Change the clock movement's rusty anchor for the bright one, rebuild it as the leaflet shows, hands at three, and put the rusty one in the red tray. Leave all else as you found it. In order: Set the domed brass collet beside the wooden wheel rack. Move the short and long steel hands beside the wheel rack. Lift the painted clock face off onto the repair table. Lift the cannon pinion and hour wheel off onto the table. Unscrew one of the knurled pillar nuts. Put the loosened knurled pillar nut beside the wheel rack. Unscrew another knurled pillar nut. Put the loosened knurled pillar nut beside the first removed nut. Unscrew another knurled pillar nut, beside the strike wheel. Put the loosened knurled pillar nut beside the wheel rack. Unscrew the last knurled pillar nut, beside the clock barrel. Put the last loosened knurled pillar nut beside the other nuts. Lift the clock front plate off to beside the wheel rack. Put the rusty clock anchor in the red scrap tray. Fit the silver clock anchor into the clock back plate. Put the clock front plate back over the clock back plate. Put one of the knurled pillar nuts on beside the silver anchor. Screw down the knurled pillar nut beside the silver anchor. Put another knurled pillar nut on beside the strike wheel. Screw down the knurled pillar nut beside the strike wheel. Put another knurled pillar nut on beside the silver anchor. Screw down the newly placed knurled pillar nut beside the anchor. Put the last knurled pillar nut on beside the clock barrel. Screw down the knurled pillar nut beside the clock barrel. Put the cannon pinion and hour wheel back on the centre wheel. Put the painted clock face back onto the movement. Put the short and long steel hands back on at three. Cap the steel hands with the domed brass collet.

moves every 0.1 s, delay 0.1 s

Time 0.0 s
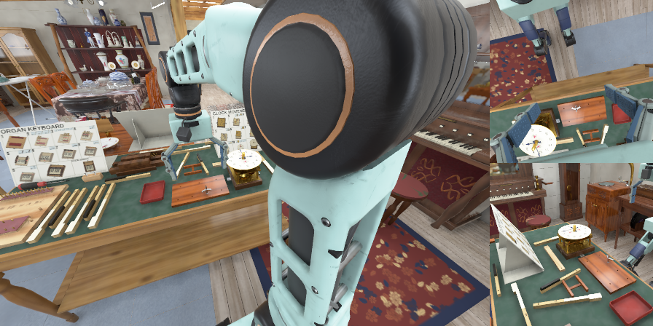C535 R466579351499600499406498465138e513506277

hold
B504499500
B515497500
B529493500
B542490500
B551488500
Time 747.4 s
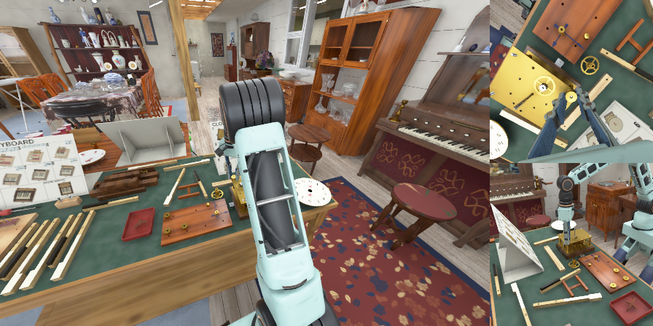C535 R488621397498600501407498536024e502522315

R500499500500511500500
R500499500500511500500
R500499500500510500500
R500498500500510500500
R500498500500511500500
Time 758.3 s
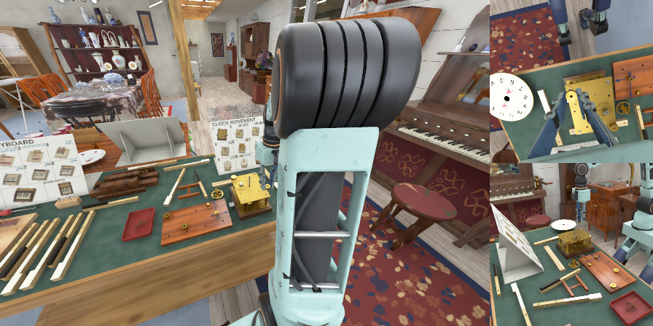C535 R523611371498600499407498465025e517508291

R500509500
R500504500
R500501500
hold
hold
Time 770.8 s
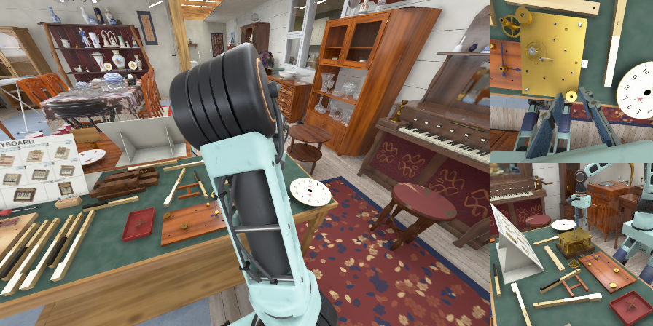C535 R522620370501600501574498567039e496514296

R500500500500471501500
R500500500500470501500
R500500500500469500500
R500500499500469500500
R500500500500470500500
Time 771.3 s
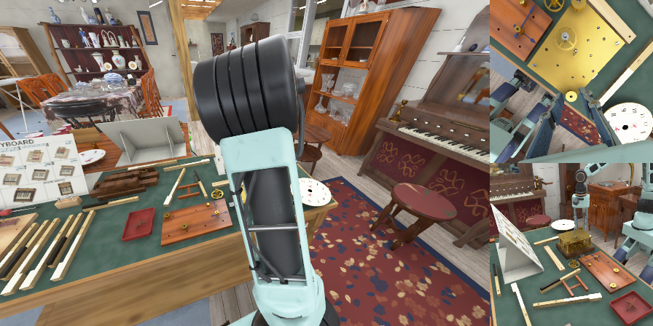C535 R523620370500600501524499597039e501512295

R500500500501470500500
R500500500501470500500
R500500500500470500500
R500500501499471500500
R499499500500471500500
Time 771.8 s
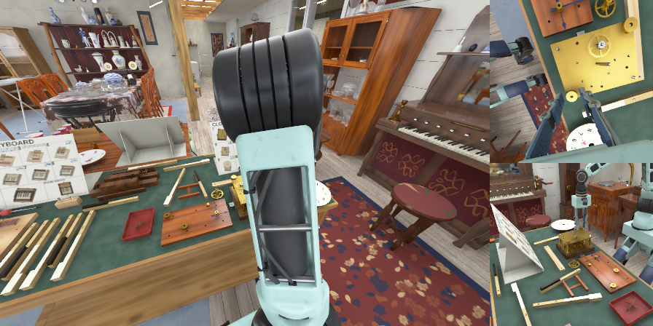C535 R523620370499600502472498596039e505511294

R499500500500470500500
R500500500500469500500
R501500500500470500500
R501500500500473500500
R500500500500484500500
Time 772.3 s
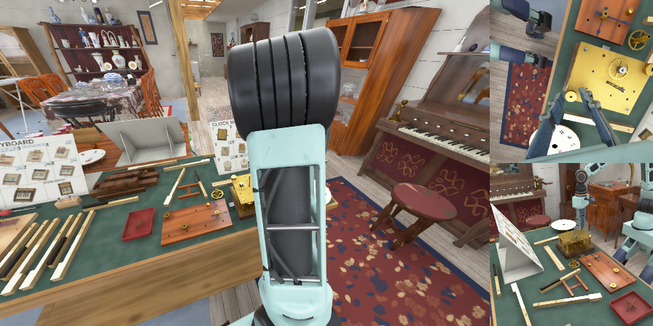C535 R523620370499600501424498566039e508510294

hold
hold
R500500500500500500500
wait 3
R500500500500500500461
hold
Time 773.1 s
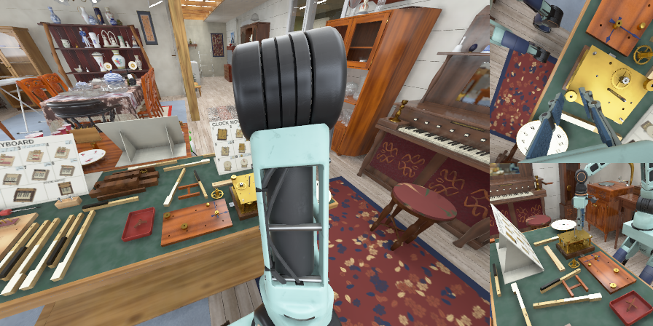C535 R523620371498600501413498549039e509510294

hold
hold
hold
hold
hold
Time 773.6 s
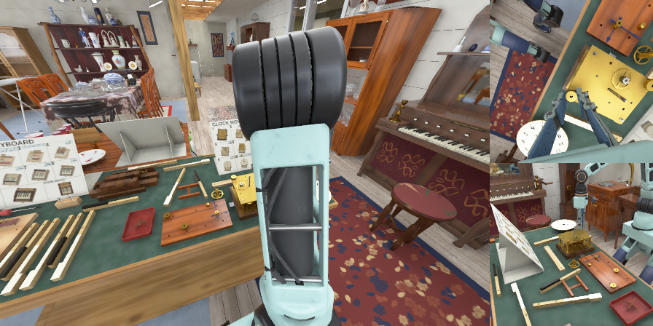C535 R523620371498600501413498549025e509510294

hold
hold
hold
hold
hold
hold
hold
R500500500
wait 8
R500500500500504500500
R500500500500518500500
R500500500500532500500
R500500500500539500500
R500500500500539500500
